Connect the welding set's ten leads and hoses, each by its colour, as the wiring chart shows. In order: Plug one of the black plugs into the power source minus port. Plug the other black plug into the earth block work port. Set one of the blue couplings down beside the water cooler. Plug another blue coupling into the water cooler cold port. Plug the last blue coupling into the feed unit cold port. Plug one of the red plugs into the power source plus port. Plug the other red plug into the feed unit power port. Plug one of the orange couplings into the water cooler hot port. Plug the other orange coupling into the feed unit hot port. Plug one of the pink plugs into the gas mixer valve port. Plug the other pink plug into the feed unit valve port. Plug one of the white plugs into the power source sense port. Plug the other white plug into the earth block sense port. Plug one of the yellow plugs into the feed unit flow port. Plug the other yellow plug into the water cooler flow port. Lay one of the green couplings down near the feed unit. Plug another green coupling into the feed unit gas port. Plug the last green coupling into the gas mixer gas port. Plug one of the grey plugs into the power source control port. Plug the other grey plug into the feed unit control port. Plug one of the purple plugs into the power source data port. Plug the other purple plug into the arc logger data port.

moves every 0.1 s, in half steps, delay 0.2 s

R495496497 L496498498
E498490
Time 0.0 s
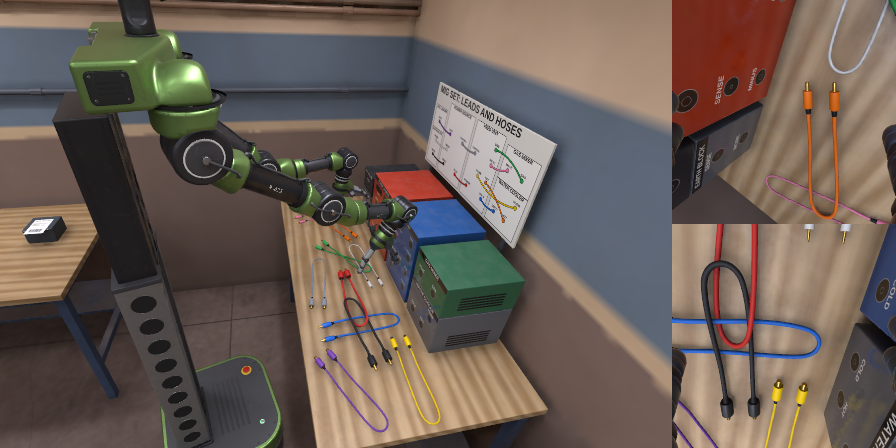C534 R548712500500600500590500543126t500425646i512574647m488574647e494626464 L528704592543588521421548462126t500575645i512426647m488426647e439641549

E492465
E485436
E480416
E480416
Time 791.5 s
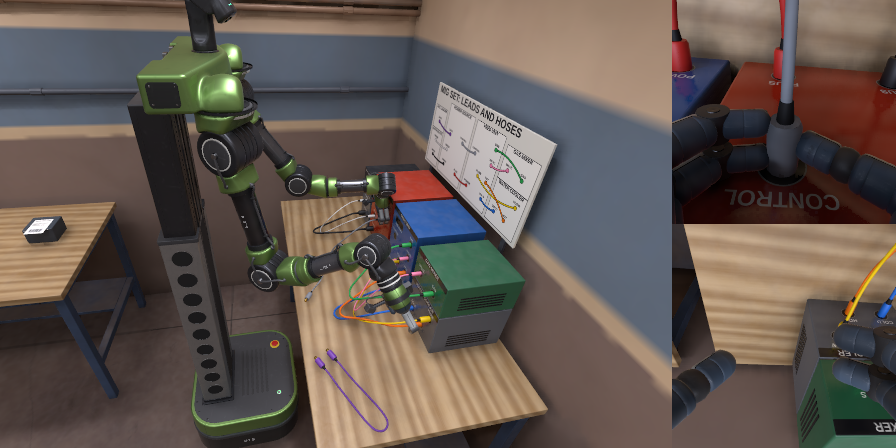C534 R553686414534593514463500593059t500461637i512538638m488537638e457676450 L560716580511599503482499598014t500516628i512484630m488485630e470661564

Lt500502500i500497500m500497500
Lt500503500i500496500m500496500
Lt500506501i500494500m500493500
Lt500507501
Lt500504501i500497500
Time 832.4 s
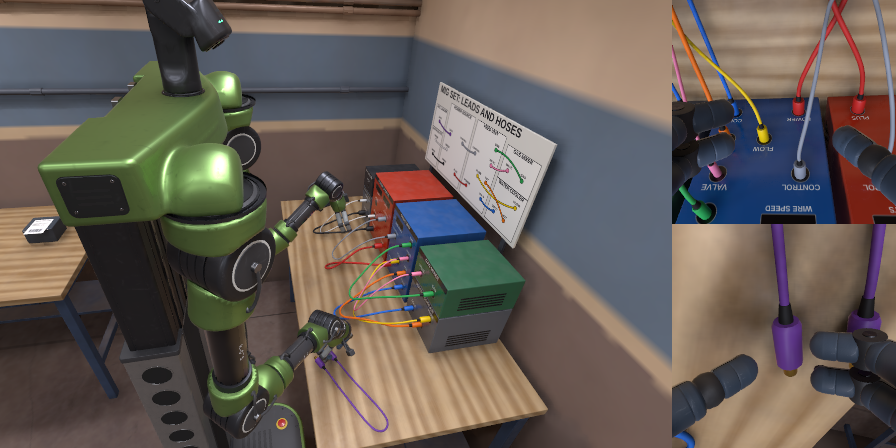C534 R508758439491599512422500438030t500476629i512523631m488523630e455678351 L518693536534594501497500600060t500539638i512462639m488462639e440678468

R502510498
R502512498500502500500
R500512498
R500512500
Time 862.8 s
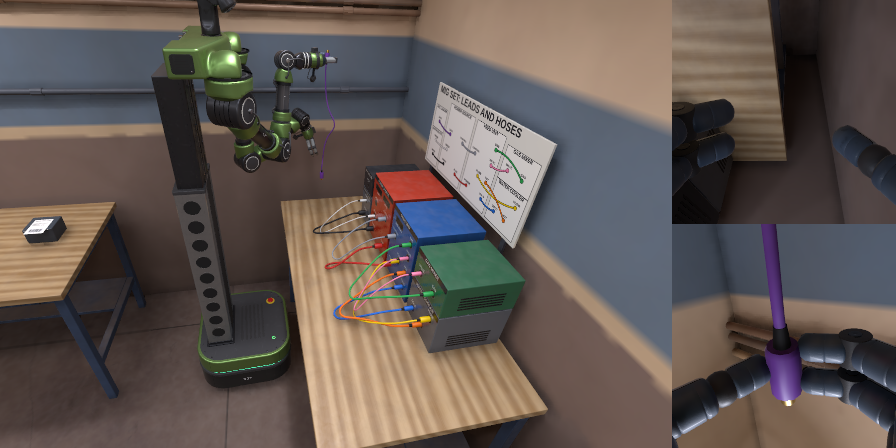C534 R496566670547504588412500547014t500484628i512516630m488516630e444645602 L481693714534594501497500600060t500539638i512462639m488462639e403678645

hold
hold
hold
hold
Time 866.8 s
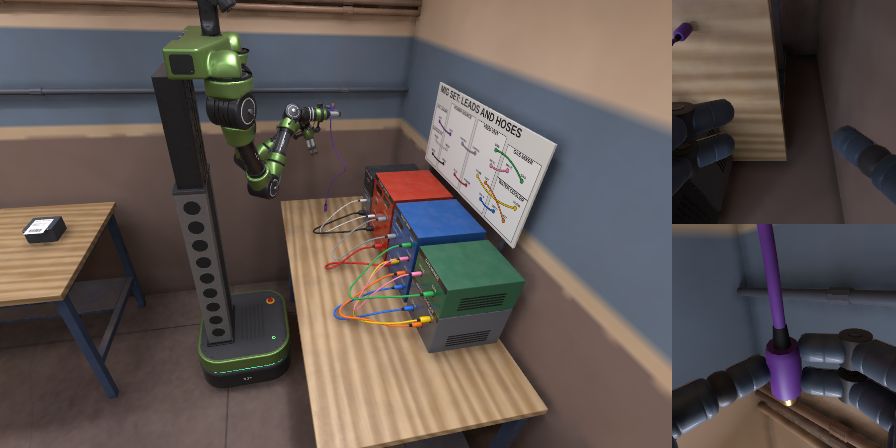C534 R503626669554510583416500554014t500484628i512516630m488516630e434672567 L481693713534594501497500600060t500539638i512462639m488462639e403678646

R492574444483512513500
R494572440481514515500t500503499
R497572438481516515500t500504498m500496498
R501570436481518515500t500505497
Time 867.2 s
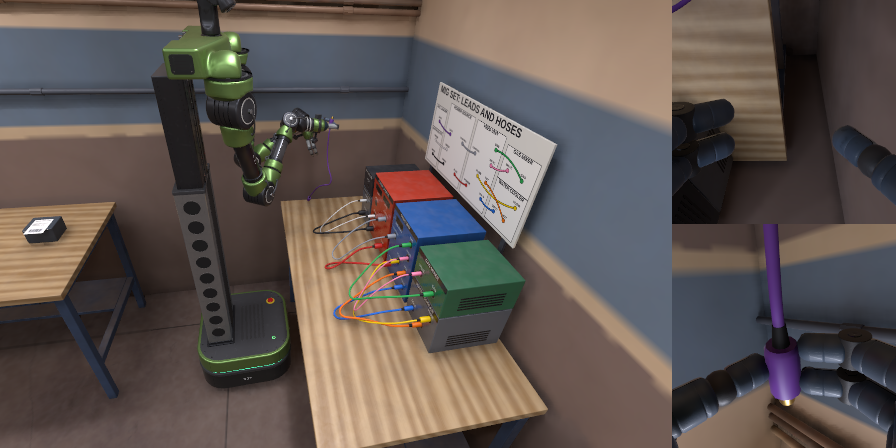C534 R502639661558521579420500559015t500483630i512516630m488515630e431675560 L481693713534594501497500600060t500539638i512462639m488462639e403678646

R505568434481518517500
R509566434481520517500
R511566433481522519500
R515566433481522519500i500496498
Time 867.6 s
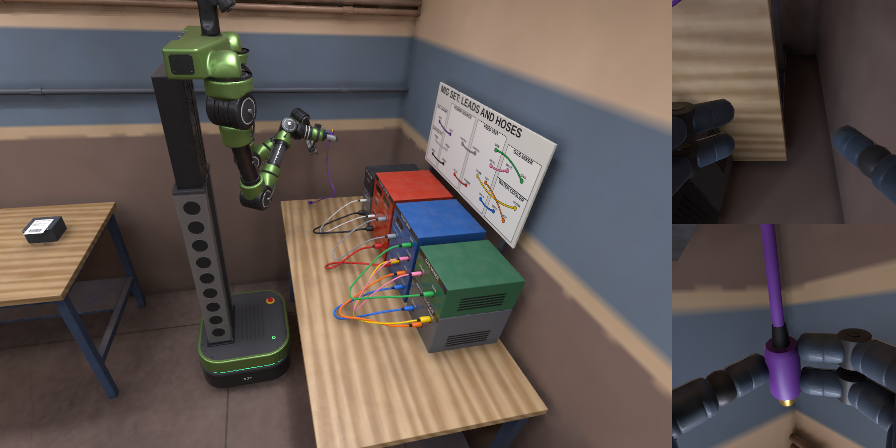C534 R503651650563534570426500567015t500484629i512516630m488515630e429676554 L481693713534594501497500600060t500539638i512462639m488462639e403678646

R517566435481522519500t500506497i500495497
R519564435483524519500m500495497
R519562437483524521500m500495498
R522560441483522523500t500505497i500496498m500496498
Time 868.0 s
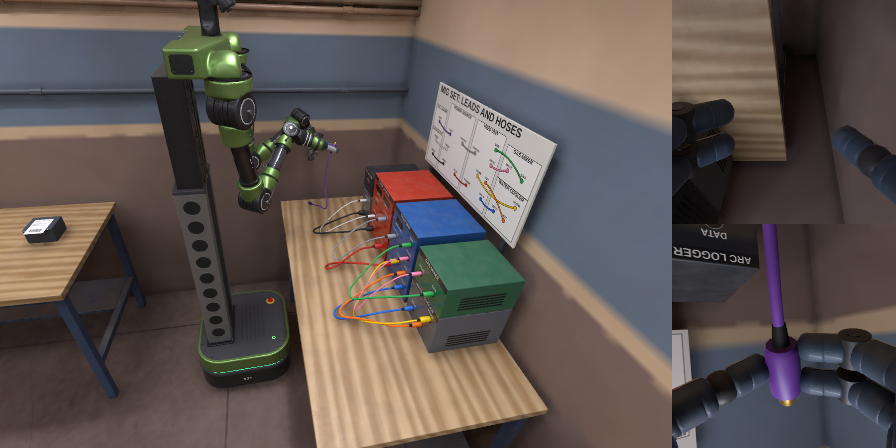C534 R507662640567548558435500576015t500484629i512515630m488515630e428677552 L481693713534594501497500600060t500539638i512462639m488462639e403678646

R526558445483522523500t500505498
R530558449483522523500t500506497
R532558453483520525500i500495498
R534556459485520525500i500496498
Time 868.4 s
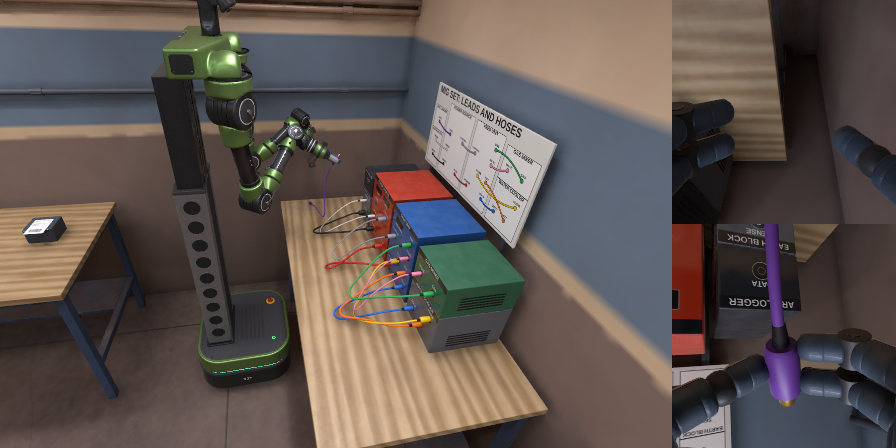C534 R511672631566560544444500583015t500484629i512515630m488515630e430677552 L481693713534594501497500600060t500539638i512462639m488462639e403678646

R537554462485520527500i500495498
R539554464485518527500t500507497m500495498
R541554466487518527500t500506497m500496498
R541554466487518527500t500507496m500495498
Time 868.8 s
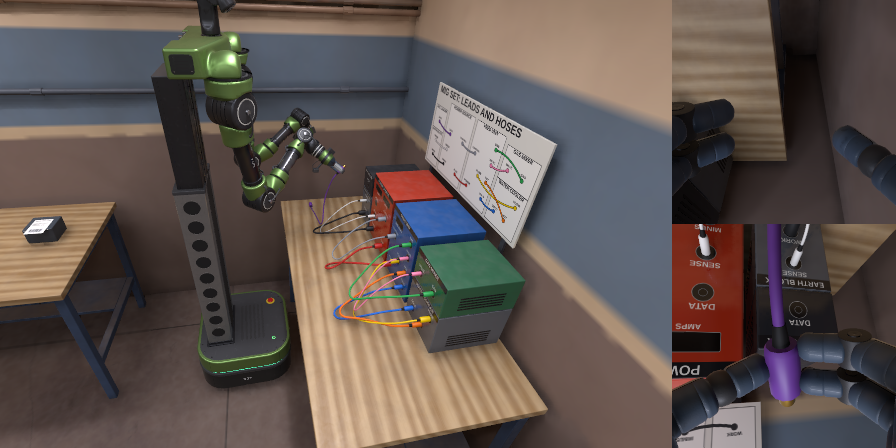C534 R517681625561573532454500589015t500484629i512516630m488515630e434675555 L481693713534594501497500600060t500539638i512462639m488462639e403678646

R541554468489518526500t500506497m500496499
R543554468489518528500t500507496m500495498
R545552470489518528500
R547554472489516528500
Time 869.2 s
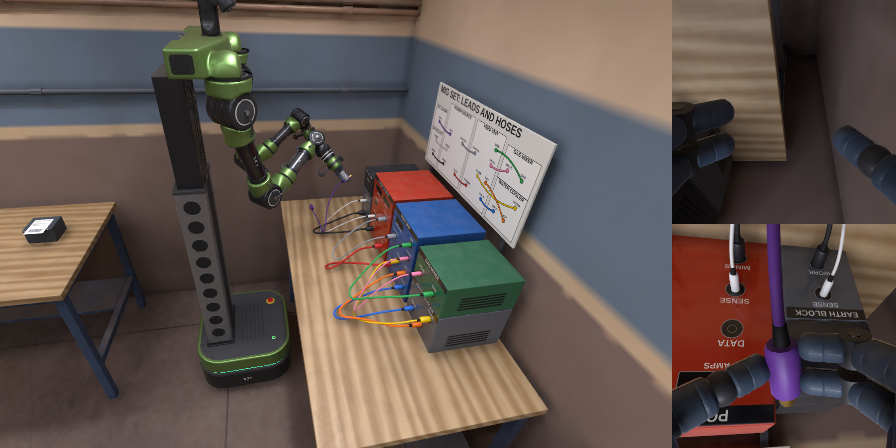C534 R523691620552583521462500593014t500484629i512516630m488516630e439673559 L481693713534594501497500600060t500539638i512462639m488462639e403678646

R547556474489514530500i500494497
R551558478489512530500
R555558482491512532500
R557558486491510532500
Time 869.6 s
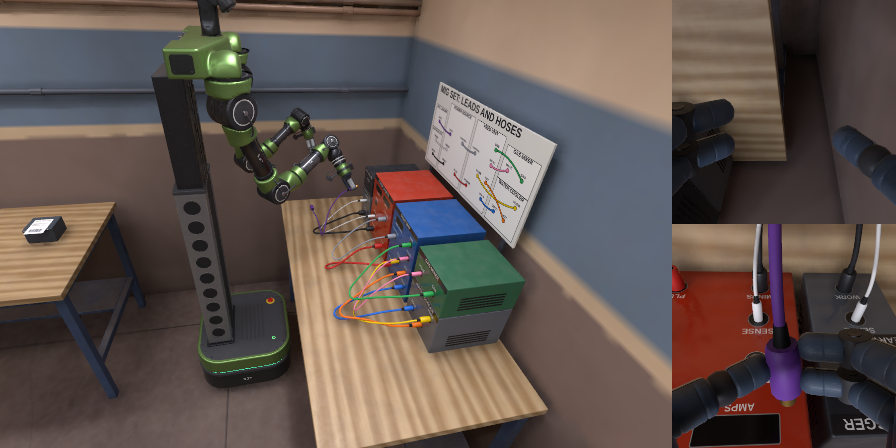C534 R531700616539591512470500595014t500484628i512516630m488516630e448670564 L481693713534594501497500600060t500539638i512462639m488462639e403678645

R560558488491508532500
R556554490493508530500
R550548490493506526500
R538536492495504520500
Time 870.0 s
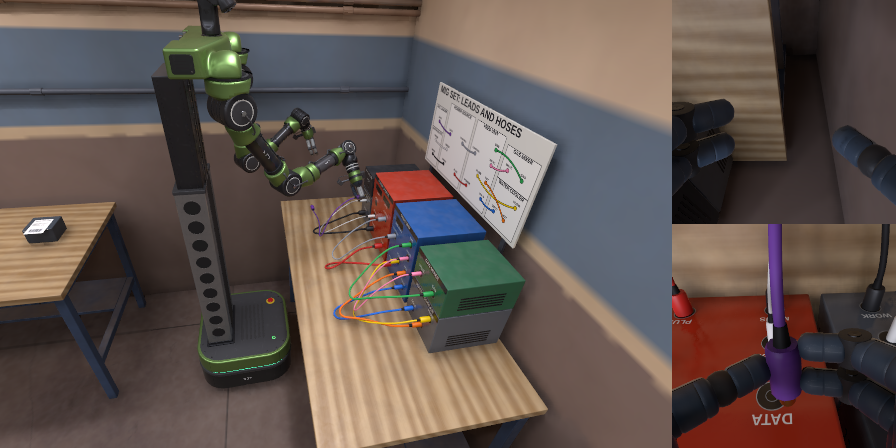C534 R540710614522597505475500597014t500484628i512516630m488516630e460663570 L481693714534594501497500600060t500539638i512462639m488462639e403678645

R526524493497504514500
hold
Rt500505497i500495497m500496498
Rt500504498i500496498m500497499
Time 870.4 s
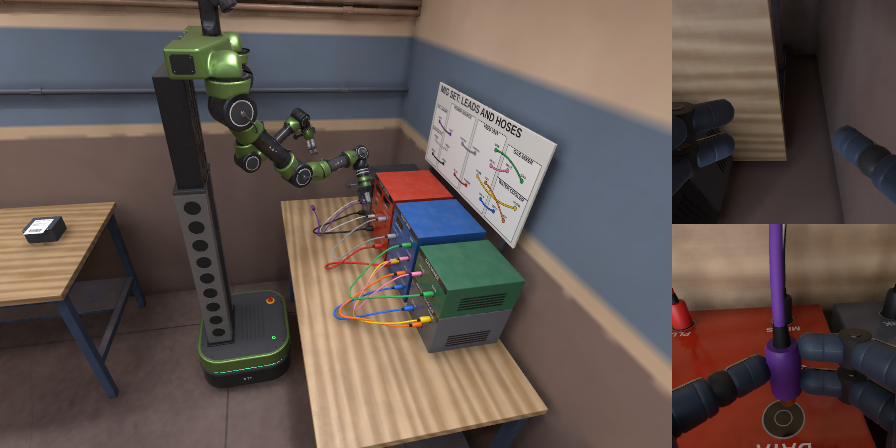C534 R546716613513599502478501598014t500484628i512516630m488516630e468656573 L481693714534594501497500600060t500539638i512462639m488462639e402678645

hold
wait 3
R500498500
hold
R500498500
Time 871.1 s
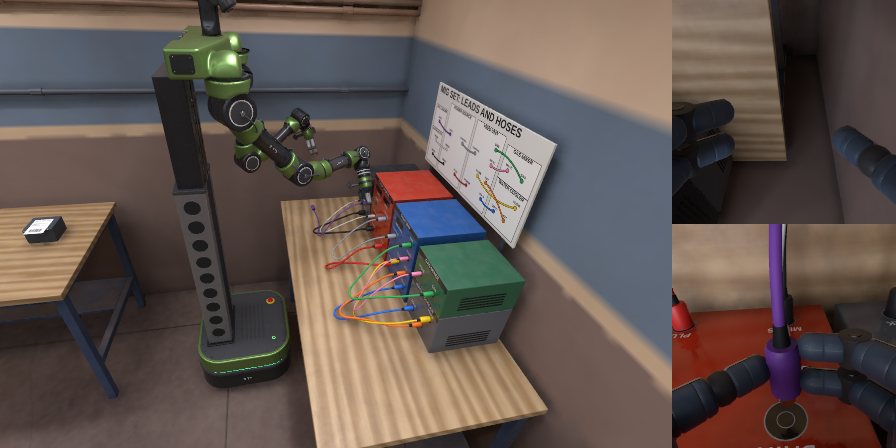C534 R546716613512599502478501598015t500484629i512516630m488516630e468656574 L481693713534594501497500600060t500539638i512462639m488462639e403679645

hold
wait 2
R506498496500498500500
R512498496500498502500
R518496493
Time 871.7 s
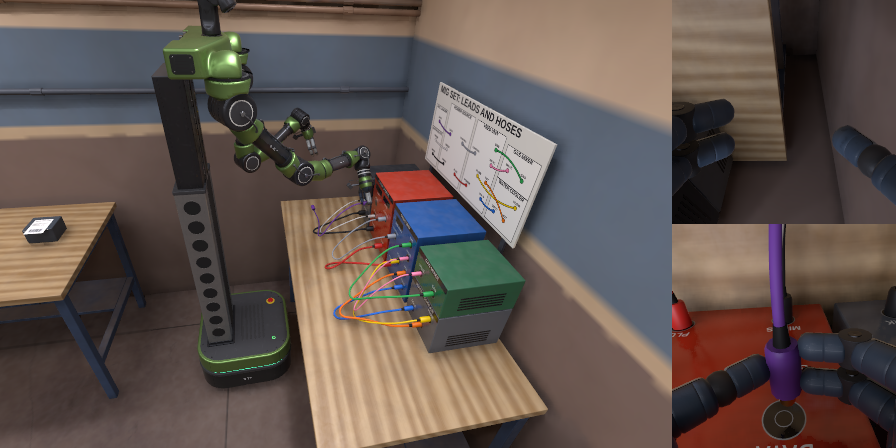C534 R546716613512599502478501598015t500484629i512516630m488516630e469655574 L481693713534594501497500600060t500539638i512462639m488462639e403679645

R518498493500498504500
hold
hold
hold
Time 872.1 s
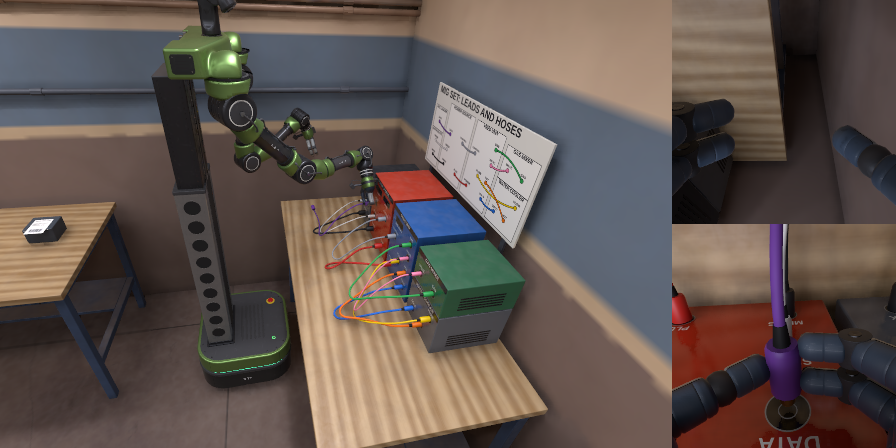C534 R549716613511599502477500597015t500484629i512516630m488516630e472653575 L481693713534594501497500600060t500539638i512462639m488462639e403678645

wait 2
R500496498
R502496500500502500500
hold
R502498500
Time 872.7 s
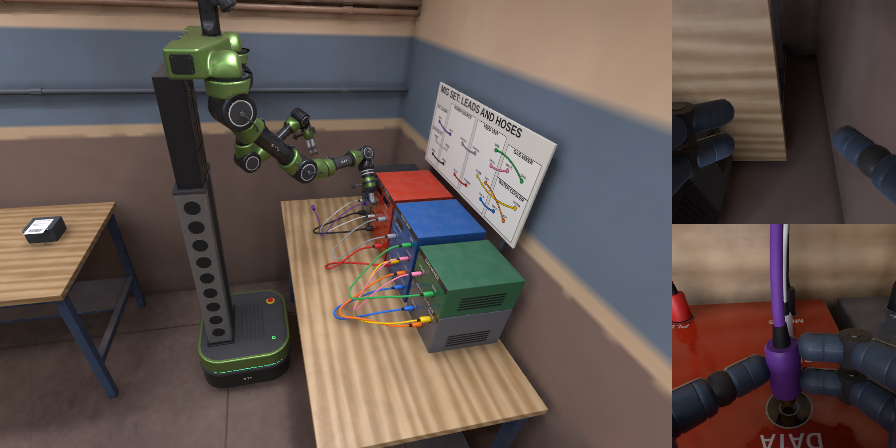C534 R549716613511599502477500597015t500484629i512516630m488516630e472652575 L481693713534594501497500600060t500539638i512462639m488462639e402679645

R502498498
R504498498
R504496498
R504496498
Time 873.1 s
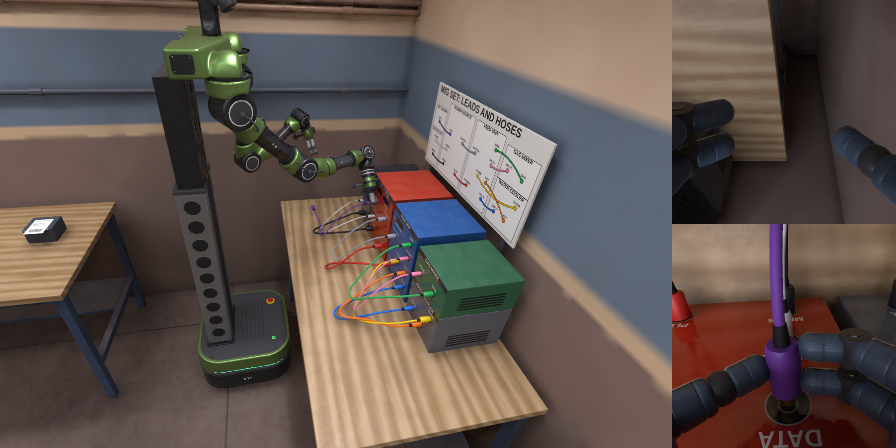C534 R550716613510599502477500597015t500484629i512516630m488516630e473652575 L481693714534594501497500600060t500539638i512462639m488462639e403679645

R502498498
R502498498
R502498500
R502498500
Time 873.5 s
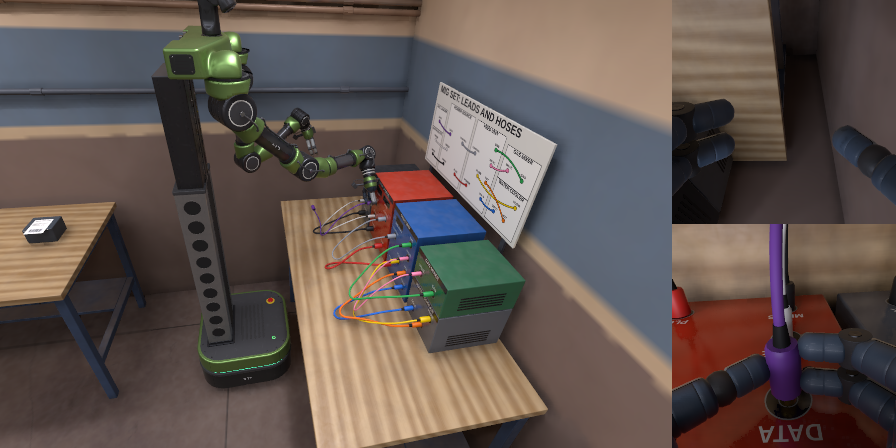C534 R551715613511599502477500597015t500484629i512516630m488516630e474651576 L481693713534594501497500600060t500539638i512462639m488462639e402679645

R504498498
R504498498
R504498498t500505497i500494496m500497499
R506498500t500506497m500496499
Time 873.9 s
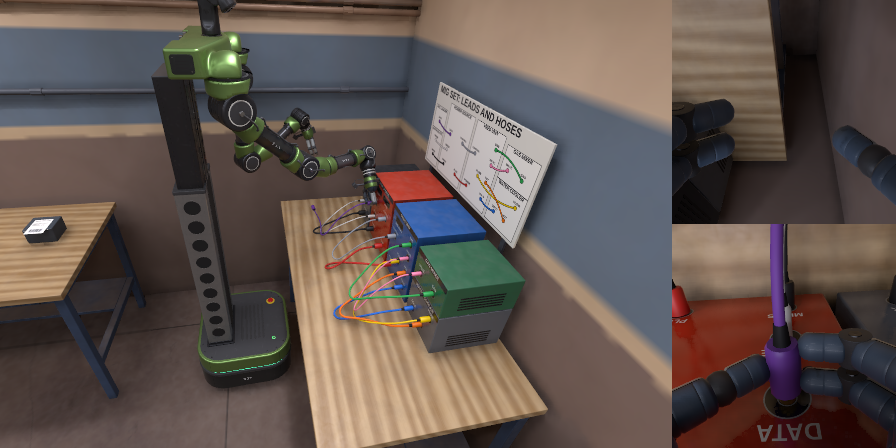C534 R551715614510599502477500597015t500484629i512516630m488516630e474650576 L481693713534594501497500600060t500539638i512462639m488462639e403678645

R506498500t500507497i500493496
R506498500i500494497
R508498500
R498498498
